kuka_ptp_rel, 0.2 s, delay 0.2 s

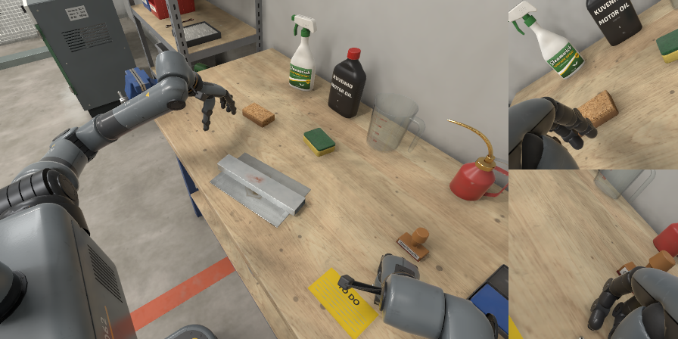R joints 53 75 -54 98 -101 50 -169, 590 -194 899, 1 -1 -100, 90 43 0, 7, tips 17 30 107, 25 63 109, 6 44 75, -13 40 67. L joints 8 68 10 125 53 -92 46, 520 408 1016, 1 0 -100, -95 -31 0, 90, tips 16 7 123, 28 -100 125, 6 -100 125, -17 -100 121. Torso joints 588. Camera 254 -263 1535, 34 60 -73, 85 -53 -4

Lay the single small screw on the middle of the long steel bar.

R: PTP_REL {A1 0.03, A2 0.17, A3 0.08, A4 0.19, A5 0.08, A6 0.07, A7 0.06}
R: GRIP(0.5)
R: SET_index({index_x -0.2, index_y -1.7, index_z 0.0})
L: PTP_REL {A1 -0.09, A2 -0.01, A3 0.13, A4 0.11, A5 0.01, A6 -0.05, A7 0.01}
